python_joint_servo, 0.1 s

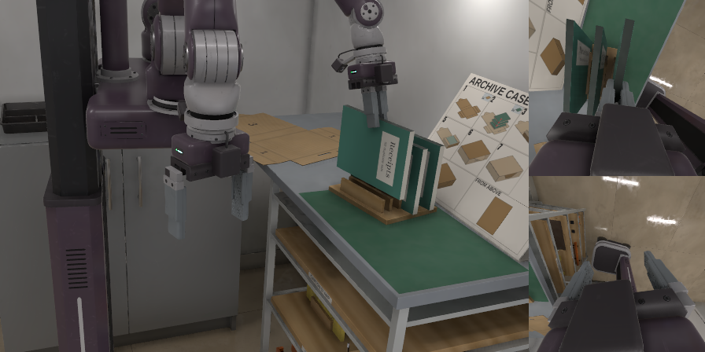R joints 88 10 25 119 0 25 -25, 71 -487 182, 0 0 -100, -89 -45 0, 94. L joints -28 31 20 84 26 32 -63, 475 -93 197, 11 -32 -94, -94 -34 0, 13. Torso joints 798. Base. Camera -29 -1225 552, 21 90 -38, 98 -21 5
right.servo_j([1.538, 0.182, 0.436, 2.082, -0.002, 0.438, -0.433])
right.gripper.move(0.094)
left.servo_j([-0.493, 0.547, 0.355, 1.471, 0.451, 0.553, -1.096])
left.gripper.move(0.013)
torso.move(0.798)
base.move(0.000, 0.000, 0.000)

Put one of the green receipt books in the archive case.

right.servo_j([1.542, 0.182, 0.437, 2.083, 0.000, 0.437, -0.438])
left.servo_j([-0.509, 0.483, 0.356, 1.531, 0.411, 0.547, -1.050])
left.gripper.move(0.000)
